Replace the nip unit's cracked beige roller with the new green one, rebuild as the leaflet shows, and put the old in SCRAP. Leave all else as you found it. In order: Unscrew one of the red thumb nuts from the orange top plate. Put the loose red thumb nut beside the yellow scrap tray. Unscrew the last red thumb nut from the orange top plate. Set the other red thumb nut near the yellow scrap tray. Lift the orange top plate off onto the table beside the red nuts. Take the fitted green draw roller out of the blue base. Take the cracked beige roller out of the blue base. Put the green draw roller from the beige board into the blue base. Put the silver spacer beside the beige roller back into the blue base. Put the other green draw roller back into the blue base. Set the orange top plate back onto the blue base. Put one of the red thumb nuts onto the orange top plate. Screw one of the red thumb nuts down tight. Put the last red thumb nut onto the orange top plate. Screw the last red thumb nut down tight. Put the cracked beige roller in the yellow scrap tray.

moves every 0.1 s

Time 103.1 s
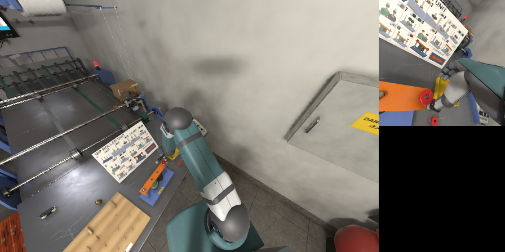C544 R450701380500600500442500581069t511499624i524582626m506583625e490568330

R478499502501496500500t497512500
R480500492500496500500t504513501
R490501482500497500500t510510501
R499501477500498500500t515505502
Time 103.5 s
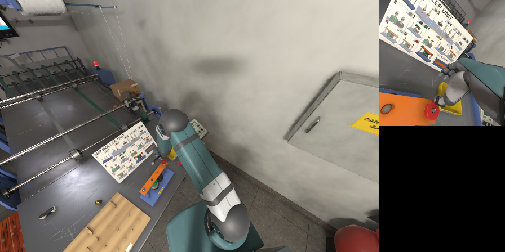C544 R443701376500600501437500578048t508519623i524582626m506583625e488568327

R511501480500500500500t513498501
R521501488500502500500t510492501
R525502499500504500500t504489501
R522501509500505500500t497487501
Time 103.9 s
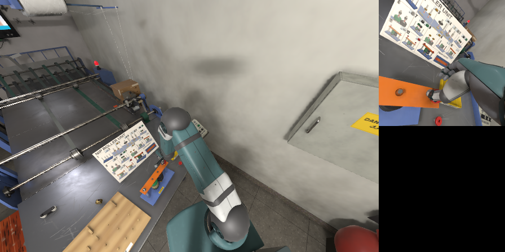C544 R450701374500600500439500580053t530515624i524582626m506583625e490566328

R513501517500505500500t490488501
R503500523500503500500t487495500
R491500521t487503500
R481500514501498500500t490510500
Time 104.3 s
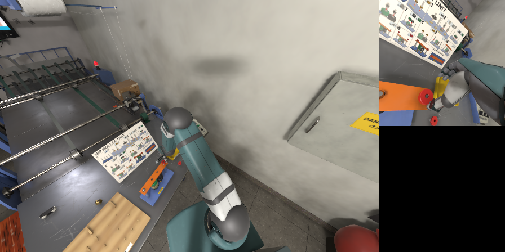C544 R450701380500600500442500581067t511500624i524582626m506583625e490567330

R477500501501496500500t497511500
R480499490500496500500t503511500
R490500482500497500500t509508501
R500501478500498500500t510502501
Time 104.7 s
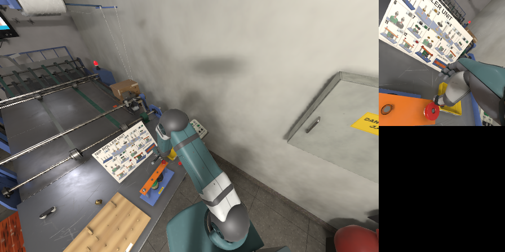C544 R443700376500600501437500578049t510519623i524582626m506583625e488568327

R512501481500500500500t510496501
R520501487500502500500t507491501
R524502498500504500500t502487501
R523502508500505500500t495485501
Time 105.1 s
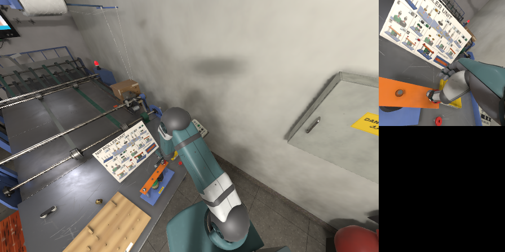C543 R450700374500600500440500580054t529514624i524582626m506583625e490566328

R514501517500504500500t492487501
R504500523500503500500t487495500
R496500519t489503500
R492500512t491508500
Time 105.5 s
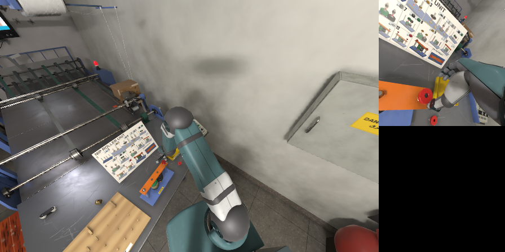C544 R451701380500600500442500582065t513502624i524582626m506583625e491567329

R494500506t496510500
Rt499508500
Rt501506500
Rt503502500
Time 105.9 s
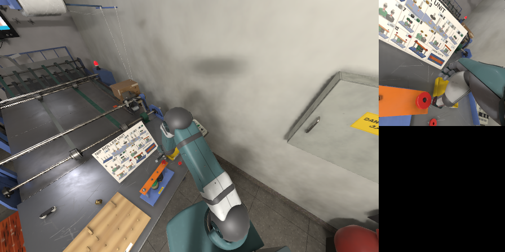C544 R450701381500600500442500582056t511511624i524582626m506583625e491568330

Rt504500500
R495500500500499500500
R489500500500498500500
R484500495500496500500
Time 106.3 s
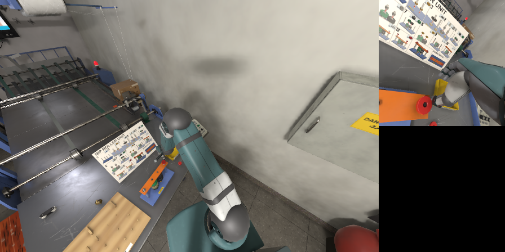C544 R447701381500600500441500581055t513512624i524582626m506583625e490568330

R483500487500496500500t502498501
R490500481500496500500
R500500478t503494501
R512501481
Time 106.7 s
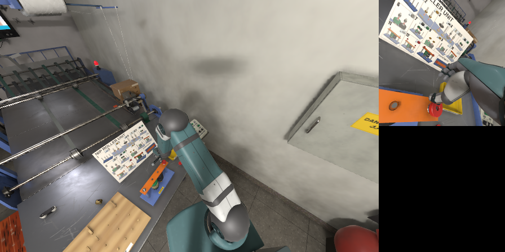C544 R445700374500600500437500578054t519514625i524582626m506583625e488567327

R519501488500502500500t498492500
R522501499500503500500
R519500510500504500500t494498499
R510500518500504500500t495501499
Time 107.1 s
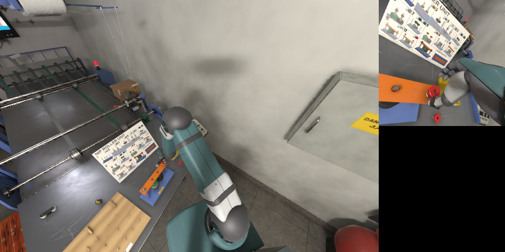C544 R452701375500600500441500581063t515505624i524582626m506583625e490566328

R500500521500503500500t497503499
R490500517t499504500
R483500511500498500500t501505500
R480500500500496500500t504505501
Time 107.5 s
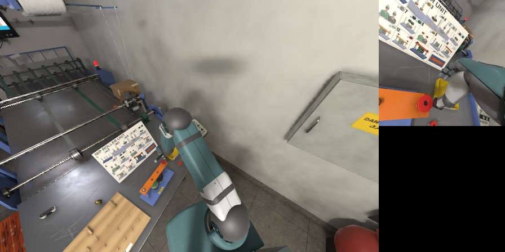C544 R447700381500600500441500580058t510510624i524582626m506583625e490568329

R482500490500496500500t506504501
R491500481500497500500t506500501
R501500478500497500500t504498500
R512501481500499500500t502496500
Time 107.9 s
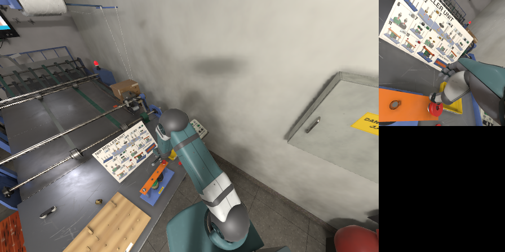C544 R445700374500600500437500578052t519516624i524582626m506583625e488567327

R518501488500502500500t499494500
R519501496500503500500t495493500
R515500502500503500500t494496500
R510500501t494499500
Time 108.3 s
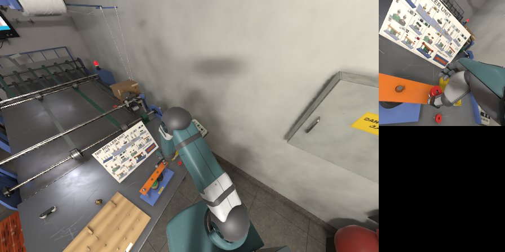C544 R451701373500600500440500580061t516507624i524582626m506583625e490566327

R506500496t496501500
R506500491t498502500
R506500488t500503500
R505500492t501502500
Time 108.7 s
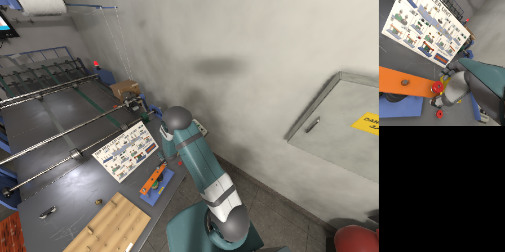C544 R453701369500600500440500580058t514510624i524582626m506583625e490564327

R502500497
Rt501501500
hold
Rt501505500i500495500m500495500
hold
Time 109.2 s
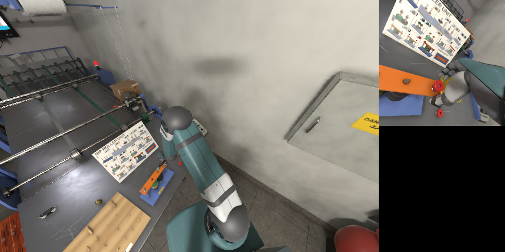C544 R454701369500600500440500580056t515511624i524582626m506582625e491564327

Rt500505500i500495500
Rt500504500i500494500m500495500
Rt500504500i500494500m500495500
Rt500504500i500494500
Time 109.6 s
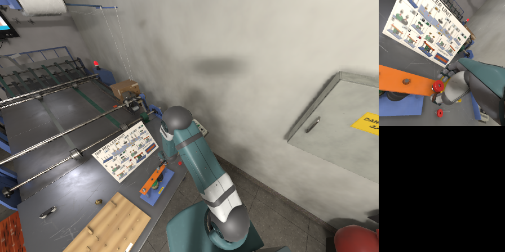C544 R454701369500600500440500580043t515517624i524574626m506576625e490564327

Rt500504500i500494500m500495500
Rt500504500i500493500m501495500
Rt500504500i500493500
Rt500505500i499493500m500495500
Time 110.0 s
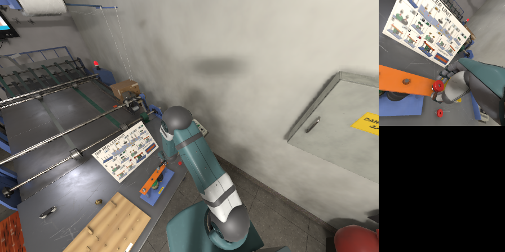C544 R454701369500600500440500580032t515521624i524566626m507570625e490564327

Rt500505500i499493500m500495500
Rt500505500i500498499m500495500
Rt500505500i500499499m500495500
Rt499500500m500495500
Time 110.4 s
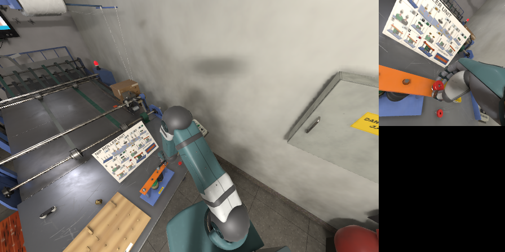C544 R454701369500600500440500580024t515525625i524564626m507565625e491564327

Rt500503499i499496499m500499499
Rt500509497i499493498m500497498
Rt501515496i499491497m499495497
Rt501513497i499492498
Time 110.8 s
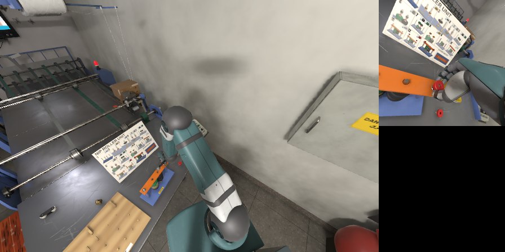C544 R454701369500600500440500580022t515527624i524563625m507564625e491564327

hold
R500497500
R500495500t501512497i498492498
Rm500494498
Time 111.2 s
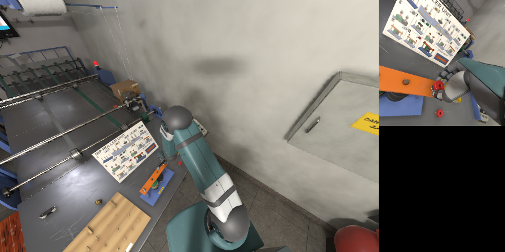C544 R454700369500600500440500580022t515527624i524563626m506564625e491563326

Rt501513497
hold
Rt501514497i499491497
R501498500
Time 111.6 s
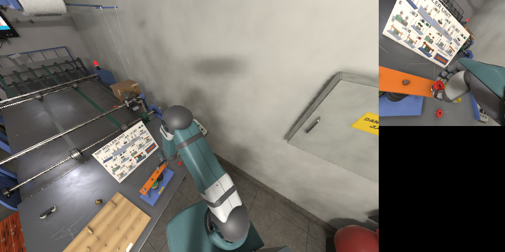C544 R454699369500600500440500580022t515527624i524563626m506564625e491563326

R501491500
R503485502t501515496m500494498
R513485512500504500500
R525491524500508500500
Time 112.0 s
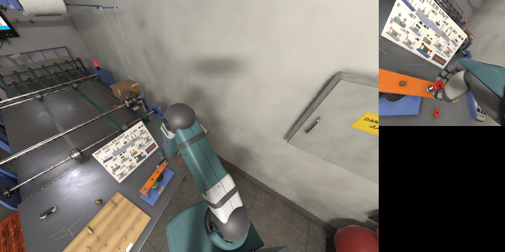C544 R456695371500600500441500581021t515527624i525562625m506564625e494560325

R533508531500510500500
R535524533500510500500
R537535531500510500500
R537536529500510500500
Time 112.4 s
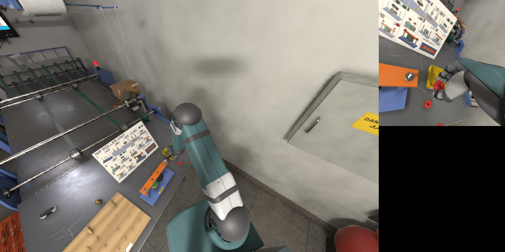C544 R469702383500600500454500589021t514527624i525562625m506564625e499566334

R539537527500510500500
R541536526501510500500
R542536525501510500500t503516496
R542536523501510500500
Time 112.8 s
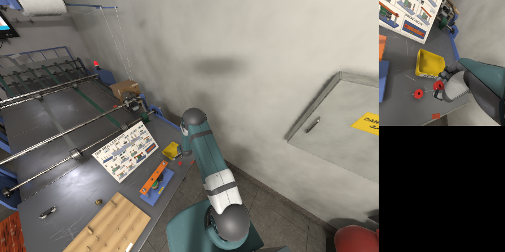C544 R484717394500600500467500594021t514527624i525562625m506564625e506580345

R543536521501510500500
R543536519500509499500
R535536515500507499500
R525534511501505500500
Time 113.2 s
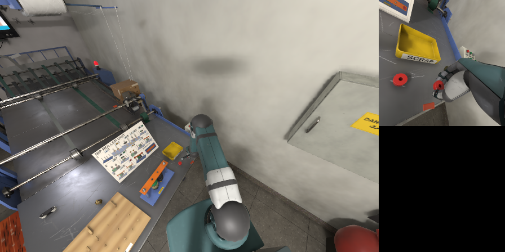C544 R500732402500600500479500598021t515527624i525562625m506564625e514594353

R513523505501503500500
R506511502
R502505500
R501505499
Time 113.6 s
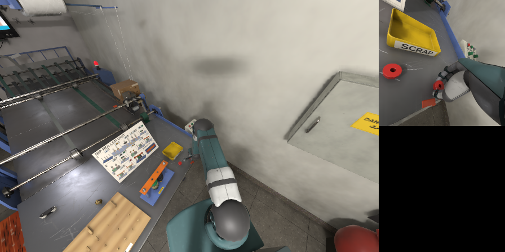C544 R503739403500600500481500598021t515527624i525562625m506564625e516601354

R500504500
hold
hold
hold
Rt501508498i499495499m500496499
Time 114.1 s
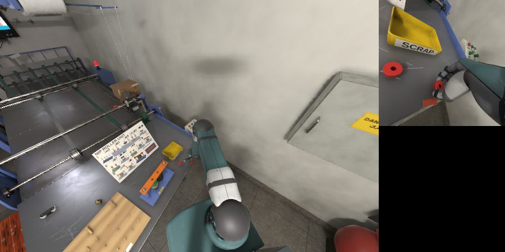C544 R503740403500600500481500598021t515527624i525562625m506564625e516602355

Rt500501500i500499500m500499500
Rt500498500i500502500m500502500
Rt500496500i500504500m500504500
Rt500490500i500513500m500511500
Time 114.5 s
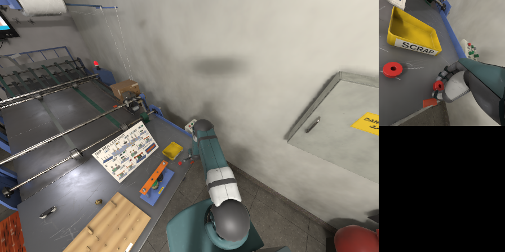C544 R503740403500600500481500598026t515524625i525564626m506566625e516602355

Rt500487500i499516500m500513500
Rt500492500i499511500m500510500
Rt500497500
Rt500501500m500501500
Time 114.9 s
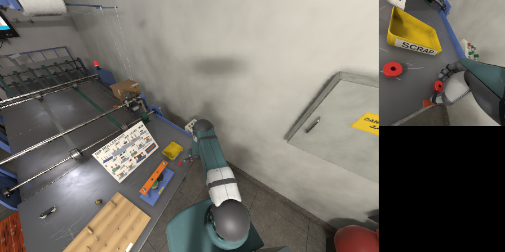C544 R503740403500600500481500598049t515515625i524578626m507578625e516602355

hold
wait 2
R500488500t500495500i500505500m500506500
R498475499500499500500
R488464494500496499500m500505500
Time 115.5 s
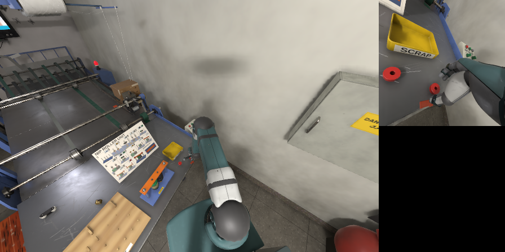C544 R502734403500600501480499598057t515511625i524583626m507583625e516597354

R477460488500493499500
R467462483500490498500
R460466479501487498500
R458468476501486498500
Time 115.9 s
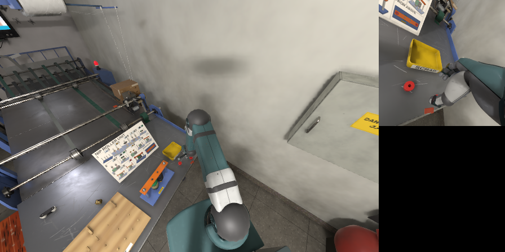C544 R491720397502600502468499595058t515510625i524583626m507584625e509582347

R458469474501486498500
R459469473500486498500
R460468472500486498500
R462467471501486498500
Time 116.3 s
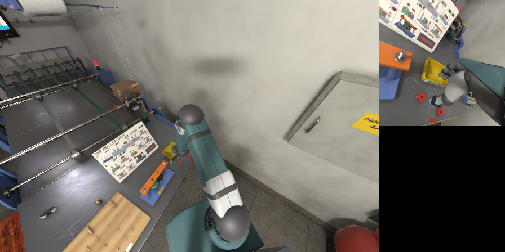C544 R475707386505600504450499586058t515510625i524583626m507584625e501570338

R463467469501486498500
R463470466501486498500
R462475463501485498500
R462483459501484498500
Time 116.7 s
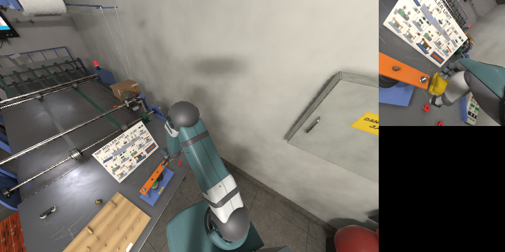C544 R459694371507599508431499572058t515510625i524583626m507584625e496559325

R462489456502483498500
R464491453502482498500
R467491453502482498500
R472500457501485498500
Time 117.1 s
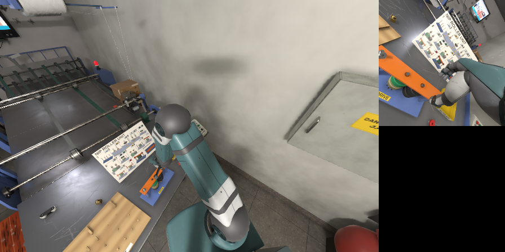C544 R446690353508599514415499553058t515510625i524583626m507584625e490554315

R478509465501488499500
R486513479501493499500
R493512491500497500500
R498509497
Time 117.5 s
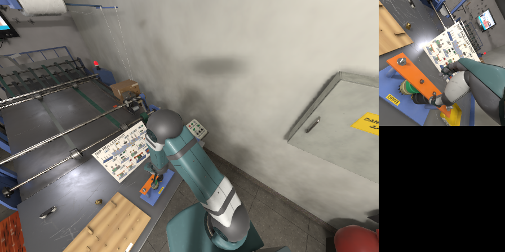C544 R442695346508599515411500545058t515510625i524583626m507584625e484557312

R500506499
R500504499
hold
R500501500
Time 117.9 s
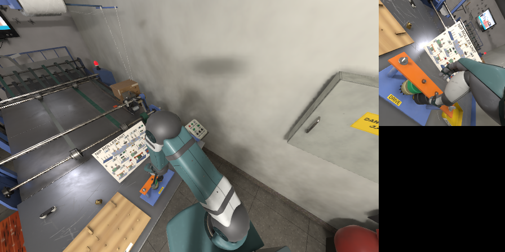C544 R442696345508599515411500546058t515510625i524583626m507584625e483558313

hold
hold
R499509500
R498518501
R498524501
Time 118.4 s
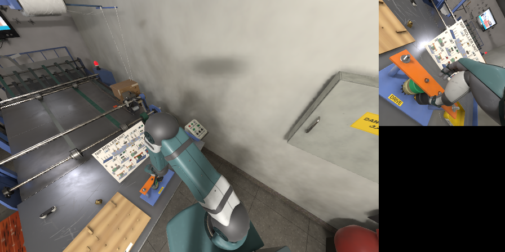C544 R441701346508599515411500546059t515510625i524583626m507584625e481561314

R499523501
R501515500
hold
hold
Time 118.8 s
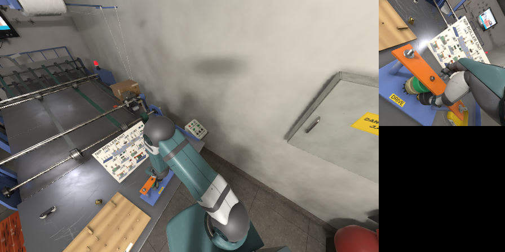C544 R441706346508599515411500546058t515510625i524583626m507584625e478567317

hold
Rt501505500i500496500m500495500
hold
Rt500505500i500496500m500495500
Rt500504500i500495500m500495500
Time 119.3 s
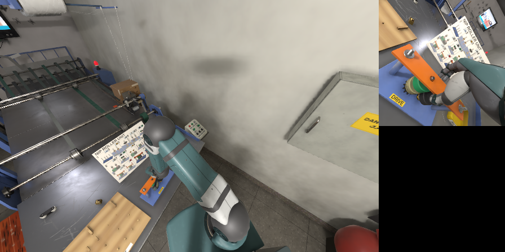C544 R441706346508599515411500546051t515514625i524580626m507580625e478567317

Rt500504500i500494500m500495500
Rt500504500i500494500m500495500
Rt500504500i500493500m500495500
Rt500499500i500496500m500495500
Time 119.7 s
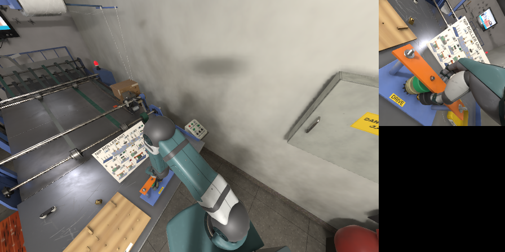C544 R441706346508599515411500546042t515517625i524574626m506574625e478567317

Rt500501499m500499499
Rt501512498i499494499m500496499
Rt502523495i499490497m500493497
Rt502529493i498486496m499489496
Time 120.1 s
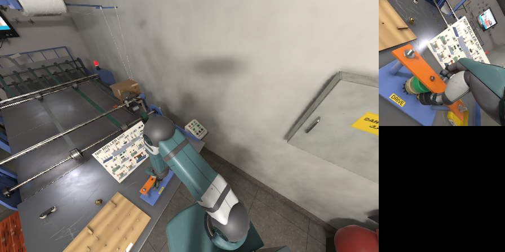C544 R441706346508599515411500546040t515518624i524572626m507573625e478567317

R500496500t502527493
R500490500t502527493i498485496m499488496
R500485500
R500483500501499500500
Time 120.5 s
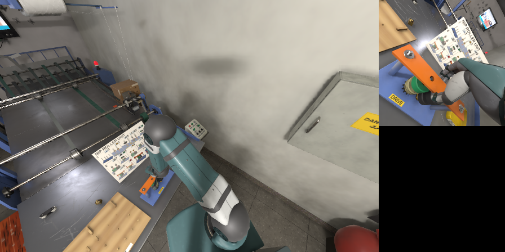C544 R441704346508599515411500546038t515519624i523572626m506572625e479564316

R500482500
R500482499500500500500
R502482504499502500500
R507481511500503500500
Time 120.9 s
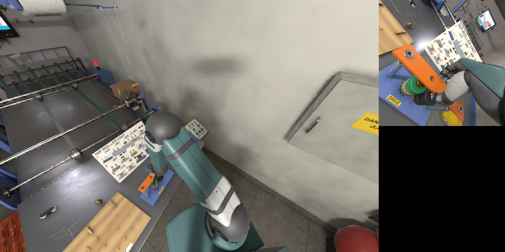C544 R441696346508599515411500546038t515519624i523572625m506572625e483558313

R514484523500506500500
R522493535500510500500
R528500543500512500500
R532502545500512500500
